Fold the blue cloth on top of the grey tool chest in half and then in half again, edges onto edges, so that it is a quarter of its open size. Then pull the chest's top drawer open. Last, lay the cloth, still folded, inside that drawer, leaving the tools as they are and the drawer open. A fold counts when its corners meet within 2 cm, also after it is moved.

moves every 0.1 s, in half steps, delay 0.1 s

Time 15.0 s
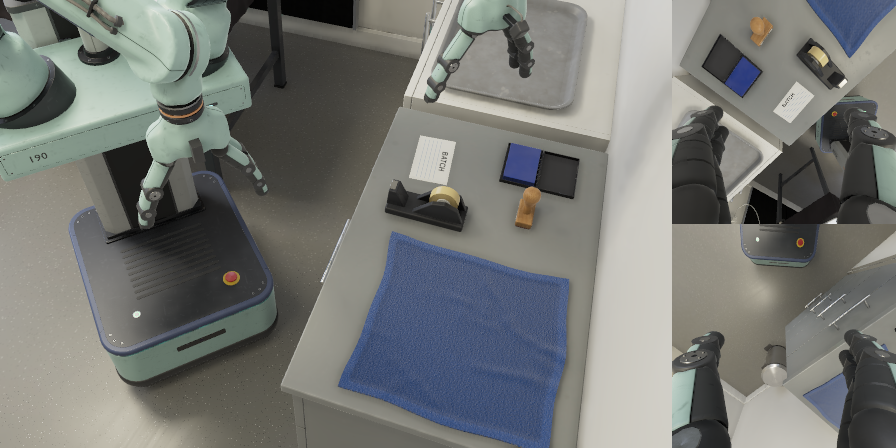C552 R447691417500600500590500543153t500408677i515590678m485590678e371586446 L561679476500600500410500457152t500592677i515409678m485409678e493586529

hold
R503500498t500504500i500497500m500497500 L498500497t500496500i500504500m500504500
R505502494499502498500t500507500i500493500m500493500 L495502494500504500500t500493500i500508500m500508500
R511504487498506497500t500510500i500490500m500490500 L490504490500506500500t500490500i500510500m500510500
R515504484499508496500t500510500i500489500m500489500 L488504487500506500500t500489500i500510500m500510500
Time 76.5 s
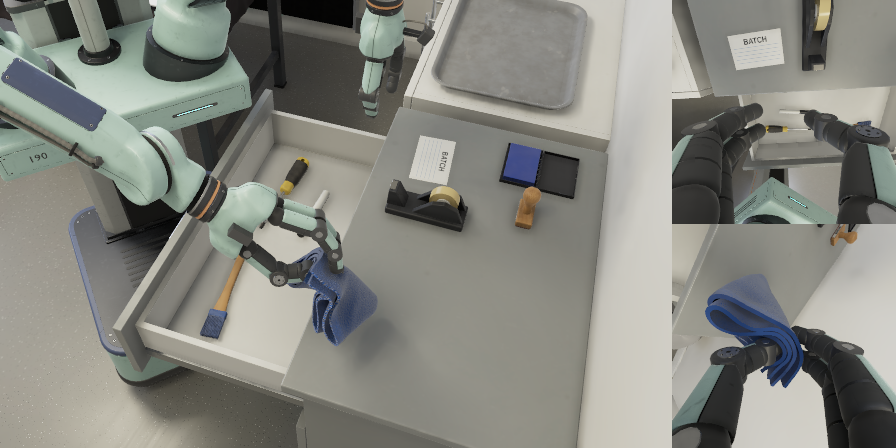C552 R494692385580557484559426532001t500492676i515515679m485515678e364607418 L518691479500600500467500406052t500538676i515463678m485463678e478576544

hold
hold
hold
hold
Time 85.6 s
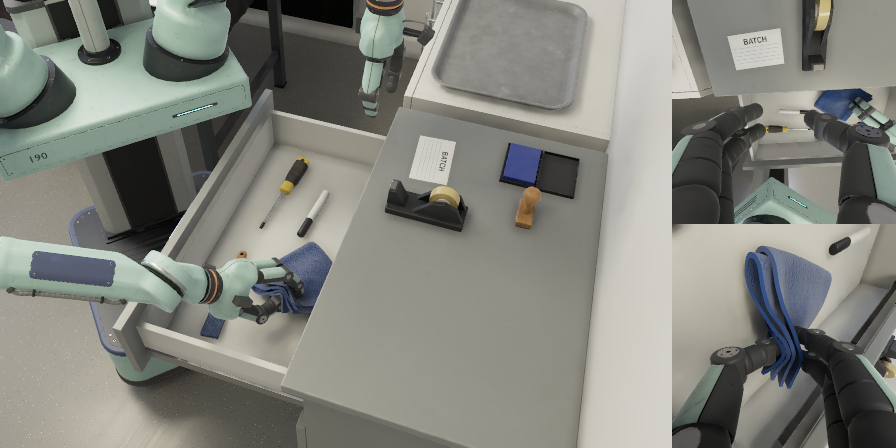C552 R476763418567566534542429556000t500492676i515515679m485515678e348681394 L518691479500600500467500406052t500538676i515463678m485463678e478576544

R505502486489488495500
R503500493495494496500
R500500497
hold
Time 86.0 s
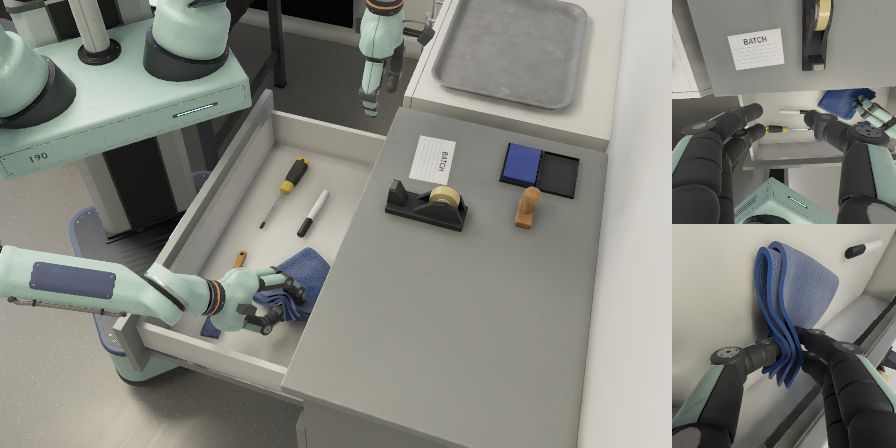C552 R476764414566567535534432564000t500492676i515515679m485515678e348685395 L518691479500600500467500406052t500538676i515463678m485463678e478576544

L500500500
R500500500498498501500
hold
R500498500500500500500t500529482i500475488m500477489
Rt500513491i500488493m500489494
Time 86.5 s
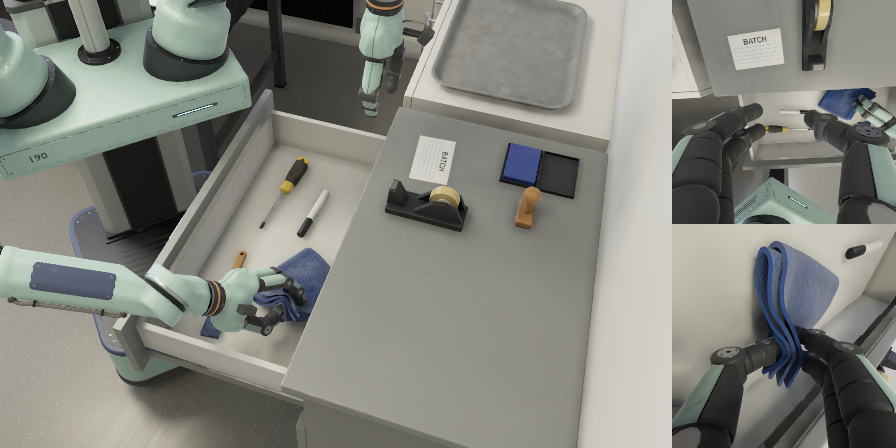C552 R476764414565567536534432565000t500492676i515515679m485515678e348685395 L518691479500600500467500406052t500538676i515463678m485463678e478576544

R497498500t500489499i500505498m500506499
R496496498t500478500i500514499m500515500
R492496496t500476501i500516500m500516501
R491494494498500501500t500480501i500514501m500514501
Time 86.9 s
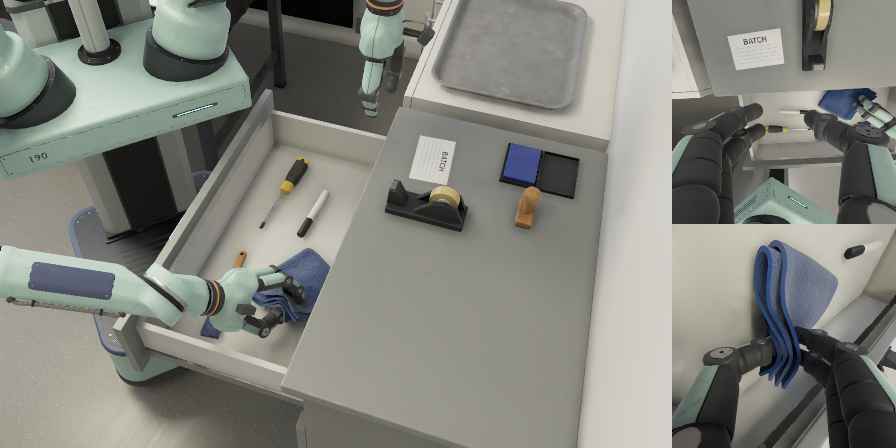C552 R476763414565567536534432565014t500483675i515519677m485519677e348684395 L518691479500600500467500406052t500538676i515463678m485463678e478576544

R487494492498500504500t500493501i500505501m500505501
R483494490496500505500t500500501
R480494490496500505500t500503500i500498500m500498500
R476490488497500507500
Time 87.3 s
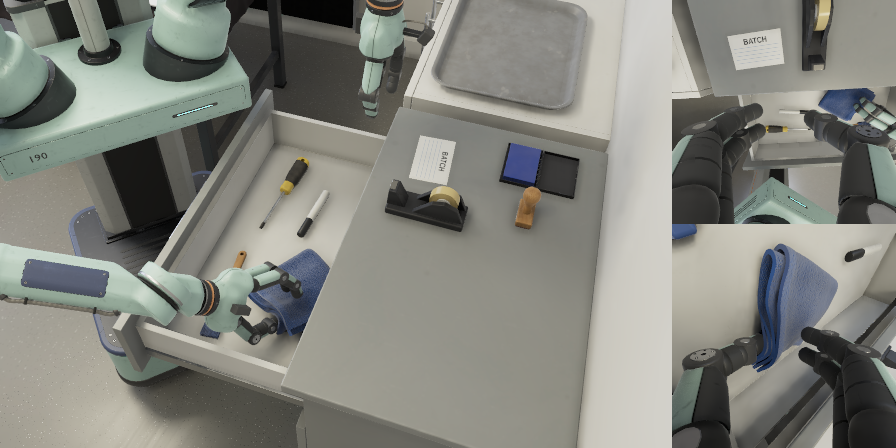C552 R473762413564569534536434566043t500466677i515531678m485531678e346681394 L518691479500600500467500406052t500538676i515463678m485463678e478576544

R473484487496500508500i500499500e486470495
R475474486495498511500
R477462489494498512500
R481444491492500513500
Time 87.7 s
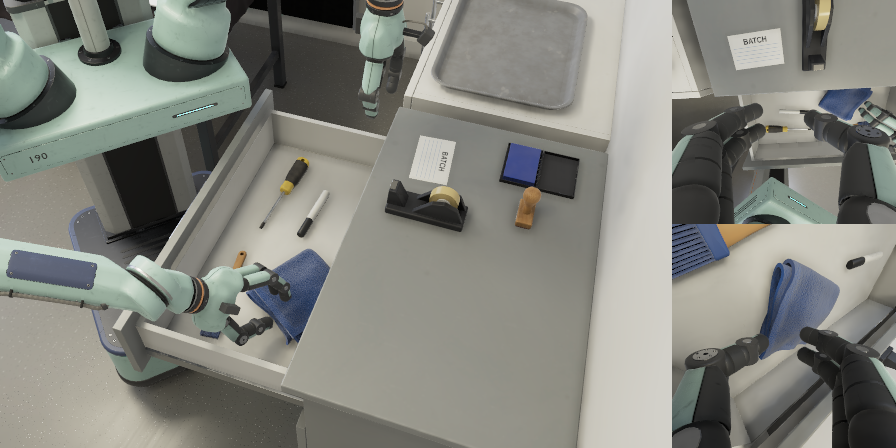C552 R468759410560573533539438568039t500468676i515530678m485530678e344674393 L518691479500600500467500406052t500538676i515463678m485463678e478576544

R484426495494500512500
R488410497495500511500
R489400498497500510500
R489394498497500507500e491420511
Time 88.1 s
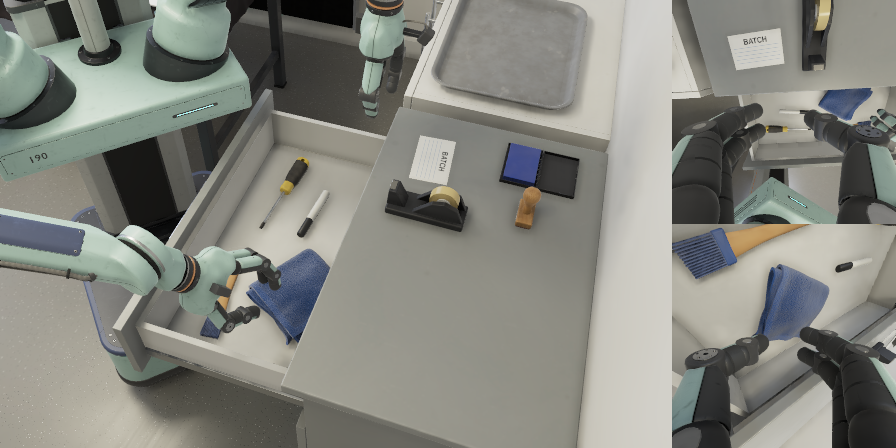C552 R464744408554579529544445570039t500468676i515530678m485530678e344656393 L518691479500600500467500406052t500538676i515463678m485463678e478576544

R486394495498498504500e481434511
R483398493e477442512
R483408493e474450512
R485424496501500502500e480462510
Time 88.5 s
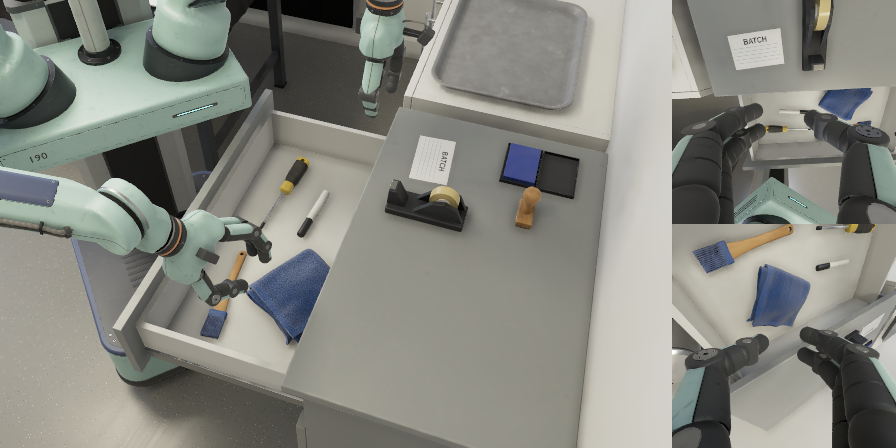C552 R461722407551582527546447572039t500468676i515530678m485530678e340641396 L518691479500600500467500406052t500538676i515463678m485463678e478576544

R489446495
R495474496
hold
hold
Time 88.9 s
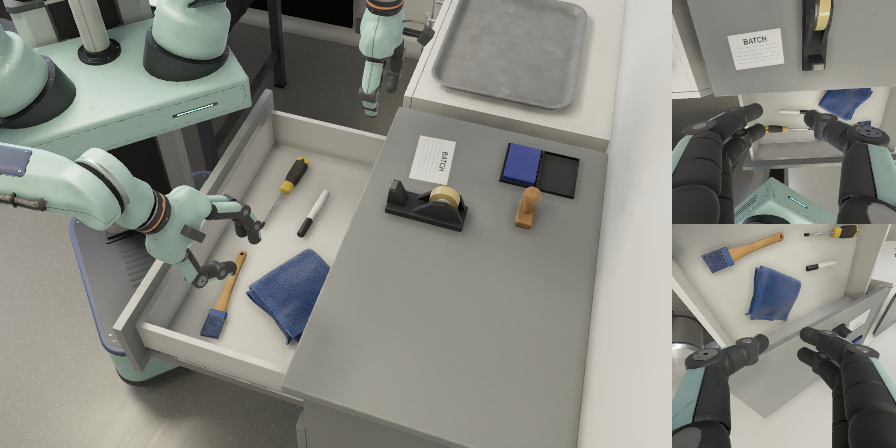C552 R458710406550582527546448571039t500468676i515530678m485530678e337634398 L518691479500600500467500406052t500538676i515463678m485463678e478576544

R509514509497502507500t500499500i500501500m500501500
R517530520493506515500t500495500i500505500m500505500
R530550535488510524500t500492500i500508500m500508500e579478517
R539564543486512532500t500491500i500510500m500510500e608482526
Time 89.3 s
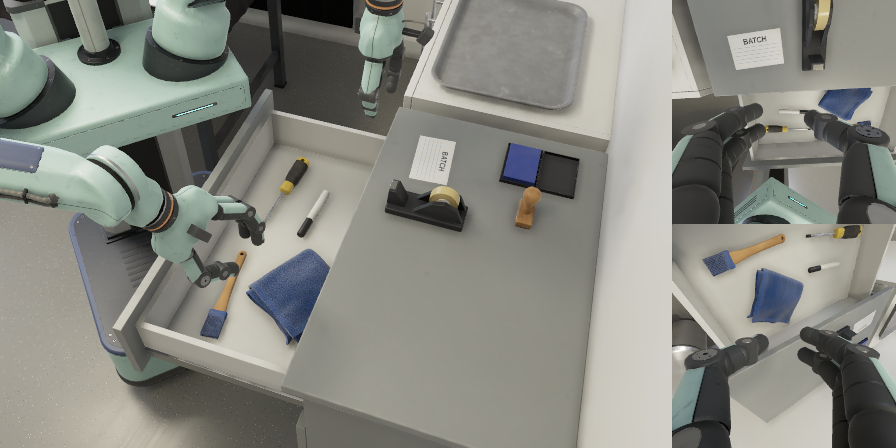C552 R460713408547585525550451571041t500467676i515531678m485531678e342633399 L518691479500600500467500406052t500538676i515463678m485463678e478576544

R542574548486512535500
R544576547484514536500
R540580545485512533500
R538586539486510528500t500499500
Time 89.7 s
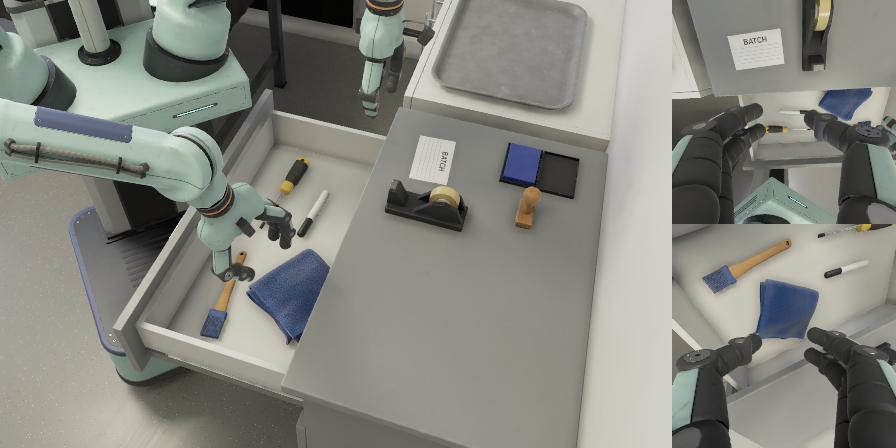C552 R468728417526596513566473570059t500459676i515540678m485540678e367630406 L518691479500600500467500406052t500538676i515463678m485463678e478576544

R533594533488510524500e605544542
R531594529490508520500e597556541
R526588526493506517500e580558538
R522580521493506515500e570556538
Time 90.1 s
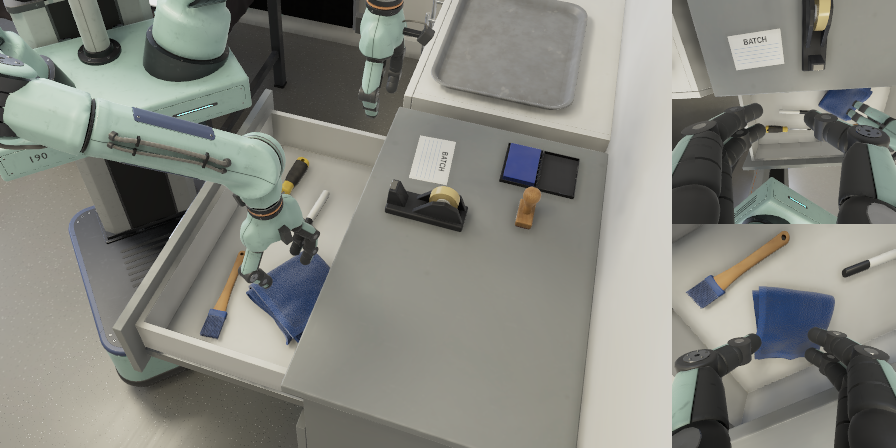C552 R475748424508600504574492566060t500458676i515541678m485541678e391639415 L518691479500600500467500406052t500538676i515463678m485463678e478576544

R517568513494504509500e550550528
R512558506
R507544500
R504530499
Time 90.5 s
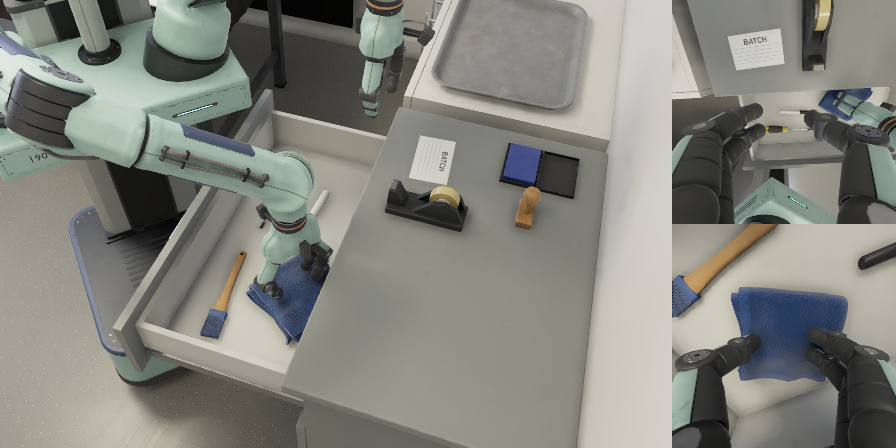C552 R479763427500600500576500564060t500458676i515541678m485541678e402650421 L518691479500600500467500406052t500538676i515463678m485463678e478576544

R502514499
R500506500
R497504502
R496504505
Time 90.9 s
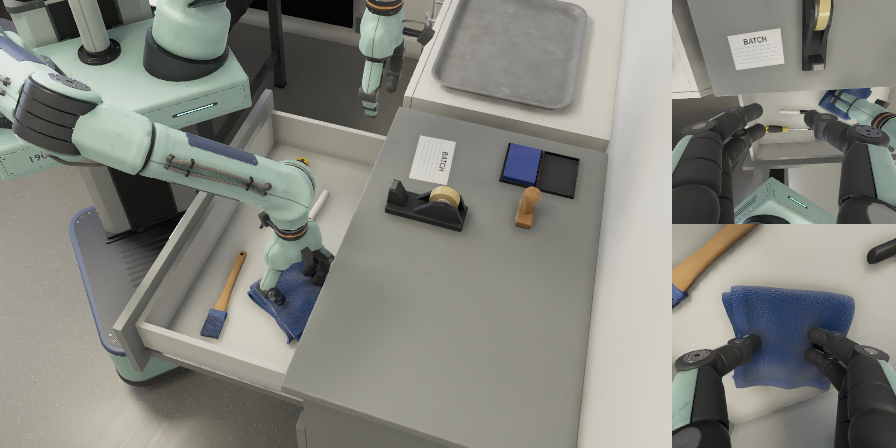C552 R480767427501600500576499565059t500458676i515540678m485540678e403652421 L518691479500600500467500406052t500538676i515463678m485463678e478576544

R491504509
R488504514m500502500
R486504518
R484504519t500499501
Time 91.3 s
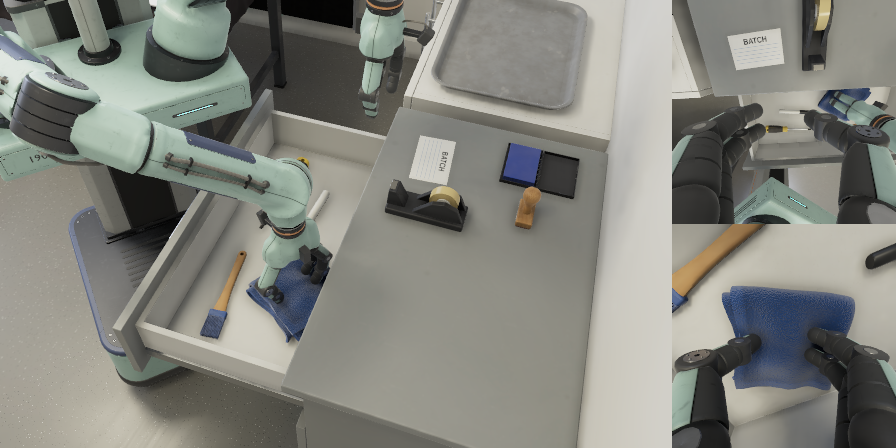C552 R478767429501600500576499564059t500458676i515540678m485540678e402651421 L518691479500600500467500406052t500538676i515463678m485463678e478576544

R486502518500500503500i500501501m500502501
R486502518
R487504517i500502500m500502501
R489504513
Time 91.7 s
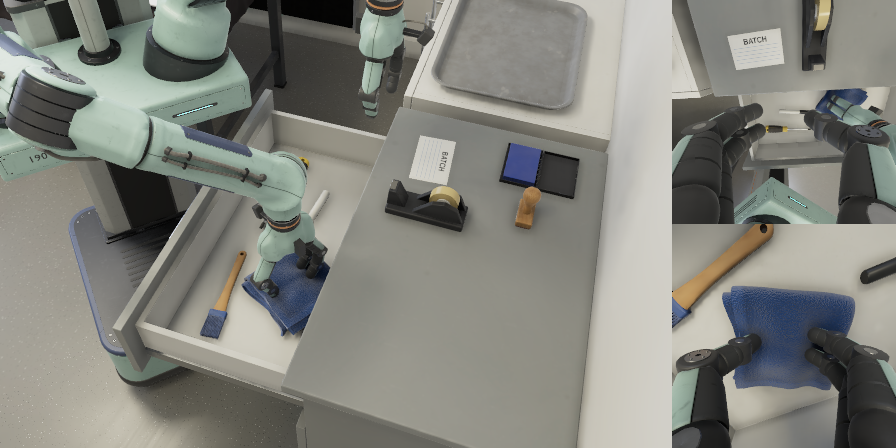C552 R476767432500600500577500564060t500458677i515540678m485540678e402649421 L518691479500600500467500406052t500538676i515463678m485463678e478576544

R491504509
Rt500498500
R495504504
Ri500501501
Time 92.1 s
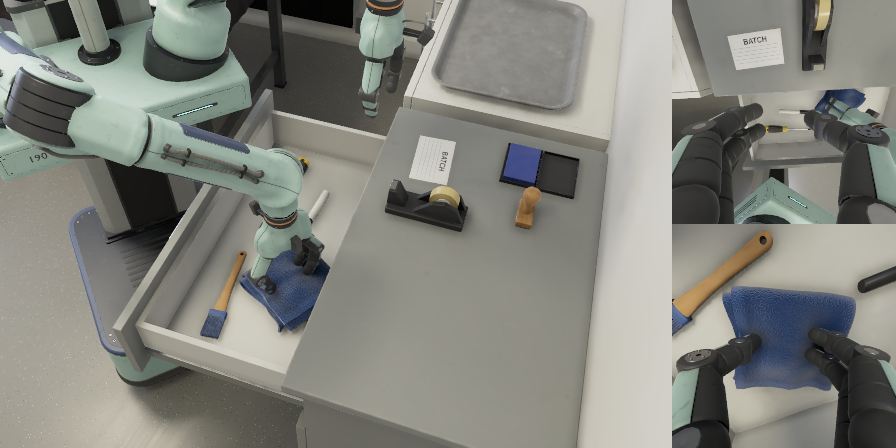C552 R475767434500600500577500564060t500458677i515541678m485540678e401648421 L518691479500600500467500406052t500538676i515463678m485463678e478576544

hold
Rt500498500
R497502502m500502501
R497492502
R498478501
R501470494498490501500
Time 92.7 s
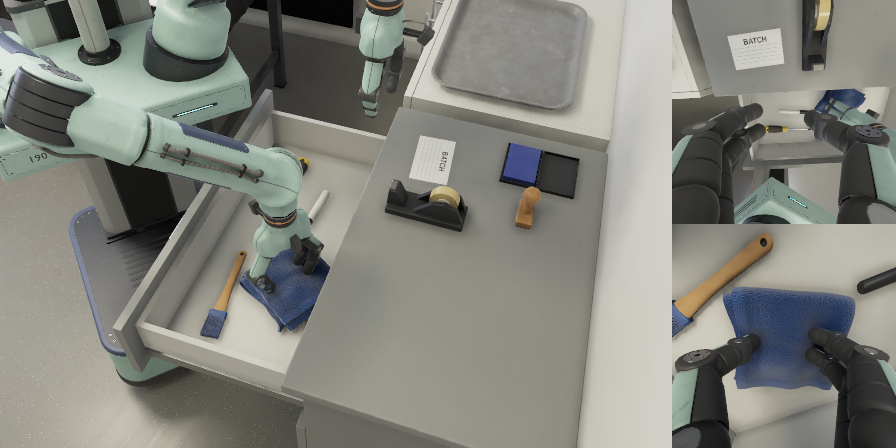C552 R474766434500600500577500564061t500457677i515541678m485541678e401648421 L518691479500600500467500406052t500538676i515463678m485463678e478576544

R502470486495480504500t500501500i500499500m500501500
R503480480494472505500m500499500
R504490478492468506500m500499499
R504496475492466506500e506504505
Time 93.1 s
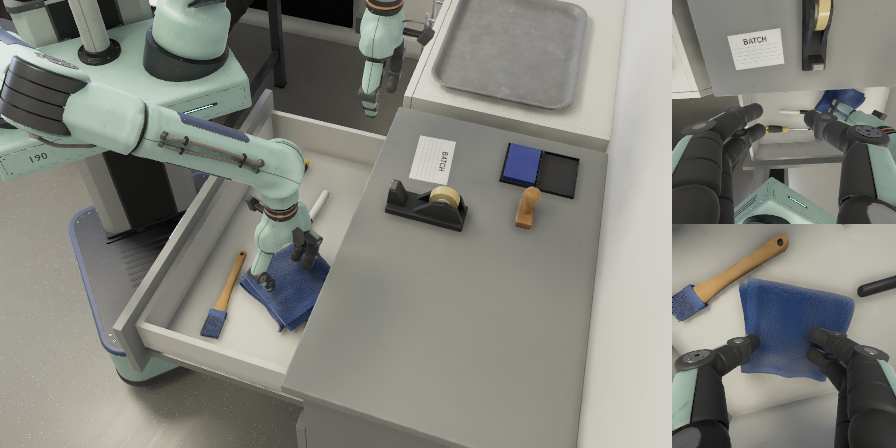C552 R475761432499600497568503573062t500457677i515541679m485542679e401644422 L518691479500600500467500406052t500538676i515463678m485463678e478576544

R502498476492466506500m500499499
R504498475492466506500
R504498475492466506500
R504508478492470503500
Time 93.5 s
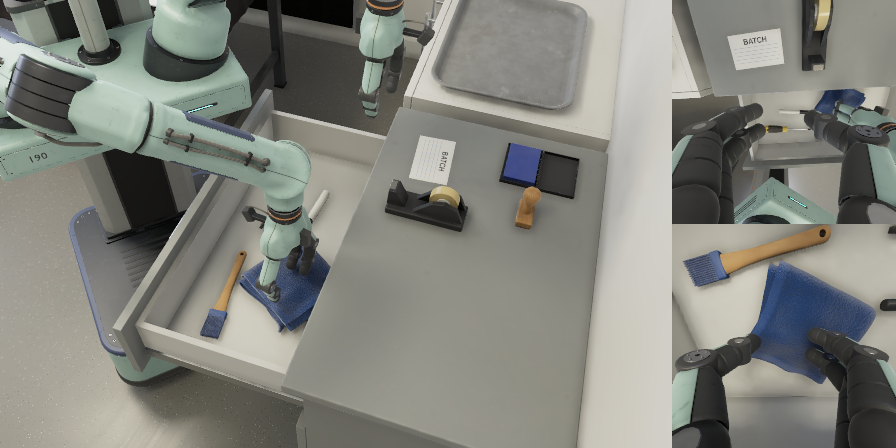C552 R475760426496599491547510588061t500458677i515541679m485541678e403644424 L518691479500600500467500406052t500538676i515463678m485463678e478576544

R501520482494478502500
R500524490497486502500
R500522497
R498514501500504500500i500500499
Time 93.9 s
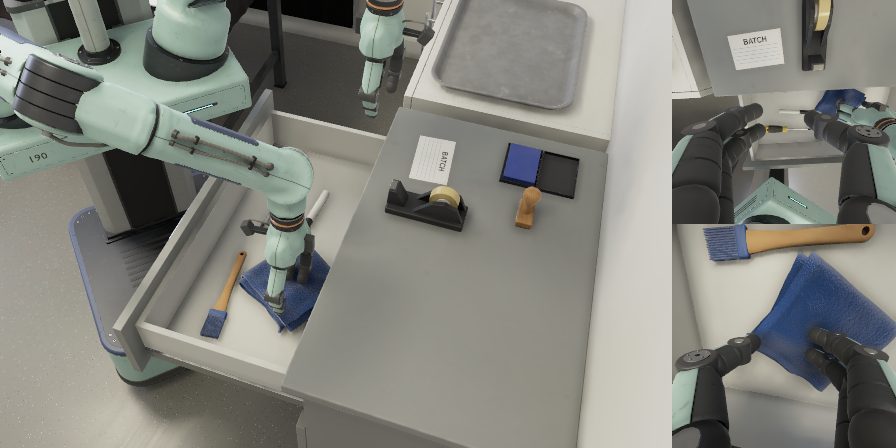C552 R476763422495599486531515594061t500458677i515541679m485541678e405646425 L518691479500600500467500406052t500538676i515463678m485463678e478576544

R496508501502510499500
R494504502503514498500
R492504503503518498500
R492504503506522498500
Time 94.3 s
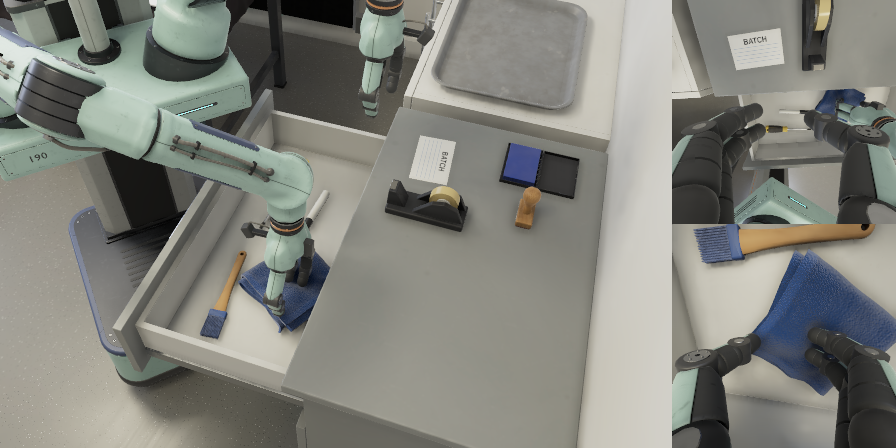C552 R475765423495599488536513592060t500458677i515540677m485540678e404647424 L518691479500600500467500406052t500538676i515463678m485463678e478576544

R494504505506524498500m500500501
R492504506505524496500
R492504506505524496500i500502501
R492504506506524495500
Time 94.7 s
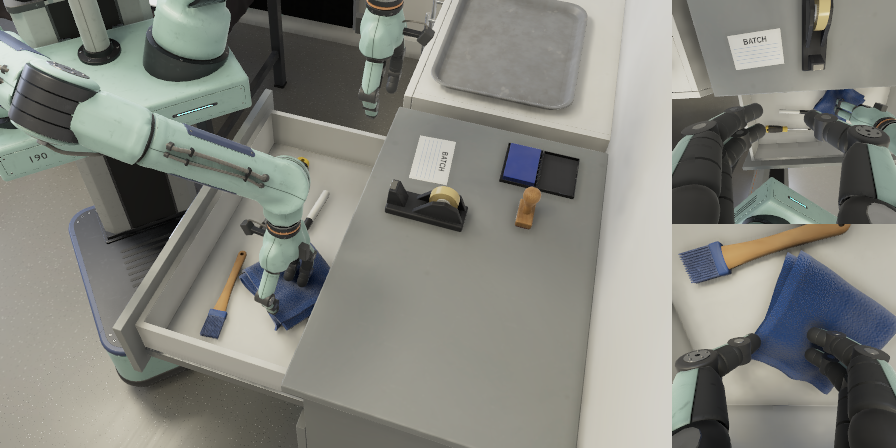C552 R474766424496600492551509586060t500458677i515539677m485540678e403648422 L518691479500600500467500406052t500538676i515463678m485463678e478576544

R494506505508522494500i500503501e480508480
R495506506508520494500i500503501e479512478
R495506506508518494500
R496504505506514495500i500504501
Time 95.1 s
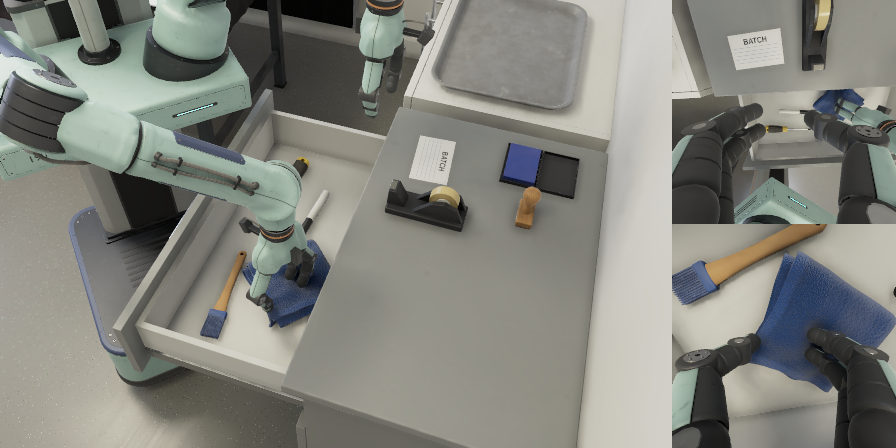C552 R473766425499600498564502577060t500458677i515539678m485541678e399649418 L518691479500600500467500406052t500538676i515463678m485463678e478576544

R497504502503510498500
R498504501502504499500
Rm500500499
hold
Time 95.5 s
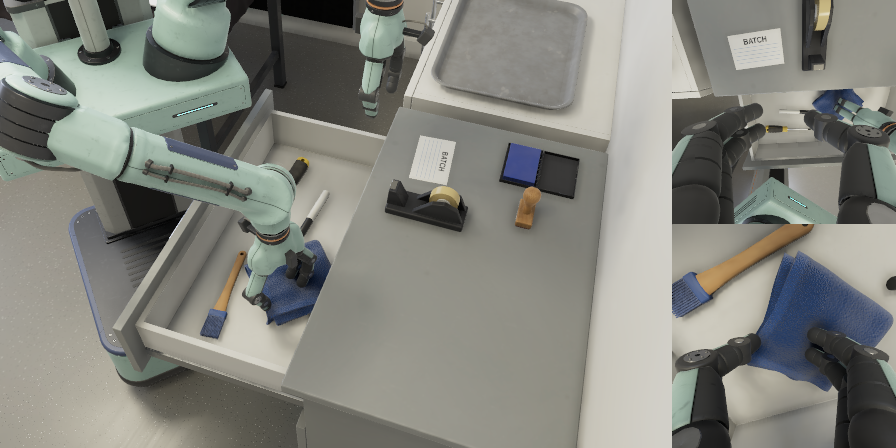C552 R472767425502600501569498572060t500458677i515540678m485541679e396649416 L518691479500600500467500406052t500538676i515463678m485463678e478576544

Ri500504501
R500502503
R500494503
R498482501
R496466498500500500500
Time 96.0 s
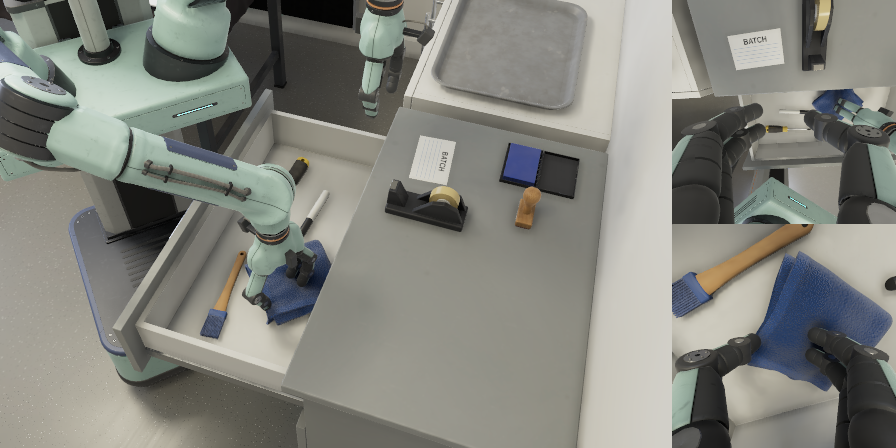C552 R472766425502600501569498572061t500458677i515541678m485541678e396649416 L518691479500600500467500406052t500538676i515463678m485463678e478576544

R492450496500498497500
R482436489499494496500i500500499
R470428482500490493500i500498499
R461422477500488490500
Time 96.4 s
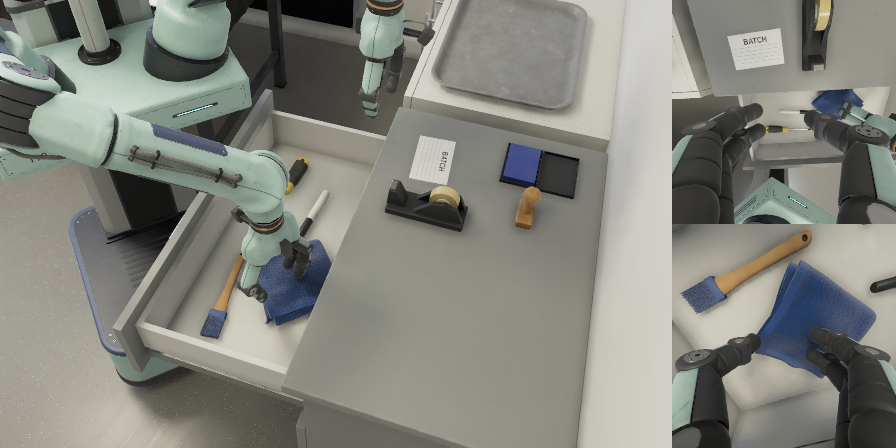C552 R470756424503600501568497574062t500458677i515543679m485541678e392641415 L518691479500600500467500406052t500538676i515463678m485463678e478576544

R453422470502486489500i500498500e417446471
R443436462501482487500e401456466
R430454454500478483500
R423464452501474482500
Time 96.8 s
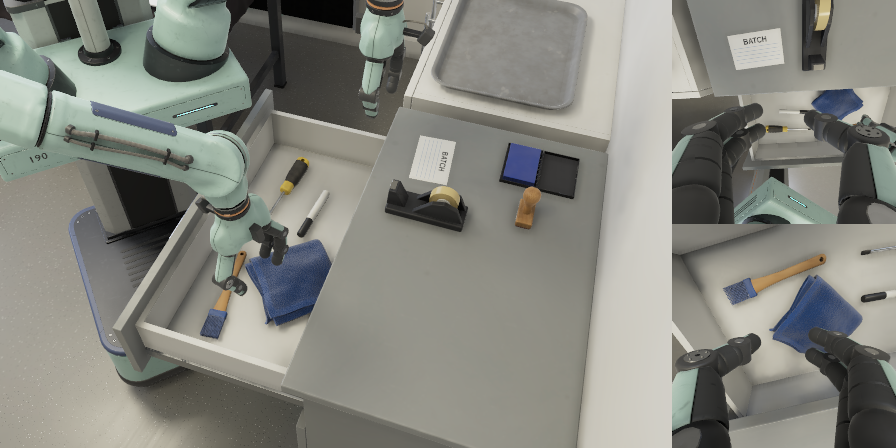C552 R461741418512599502559492581061t500458677i515541678m485541678e374629409 L518691479500600500467500406052t500538676i515463678m485463678e478576544

R422468450500474480500
R423472452500476480500
R427474454501476482500e380500481
R443478462502480486500e403508486
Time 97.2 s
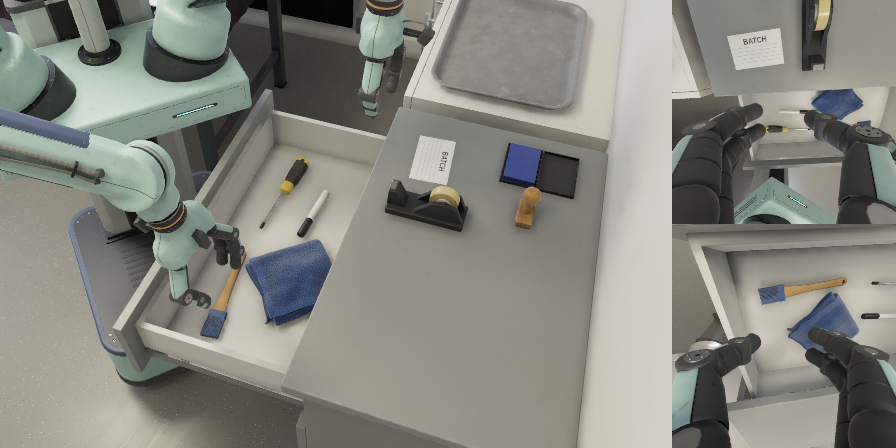C552 R444733408526596505541485590061t500458677i515541678m485541678e348624403 L518691479500600500467500406052t500538676i515463678m485463678e478576544

R460484472500486490500e433508492
R481492487
R492498496
R500500500500500500500
